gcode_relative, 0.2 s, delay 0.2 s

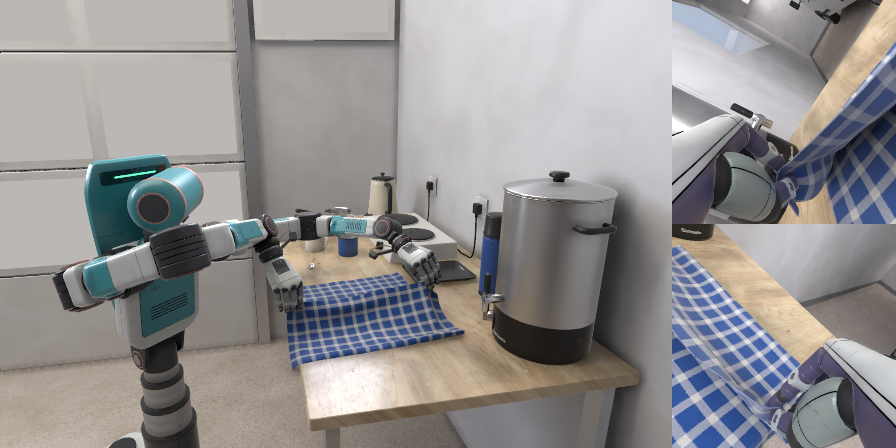R 402 171 960, 4 17 -99, 92 -39 -3, 0, tips 16 45 121, 23 54 121, 2 48 123, -12 47 119, -28 50 106. L 648 467 963, 53 6 -85, -69 60 -39, 0, tips 19 -52 119, 21 -63 123, 4 -45 121, -13 -50 120, -28 -53 107. Camera 1087 -608 1478, -56 78 -28, 82 57 -2

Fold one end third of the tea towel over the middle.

T1 G91 G1 X-11.0 Y10.2 Z-16.4 A-0.5 B-0.5 C-0.1 S0.6
T2 G91 G1 X-11.6 Y11.0 Z-16.6 A-0.9 B0.1 C0.0 S0.3
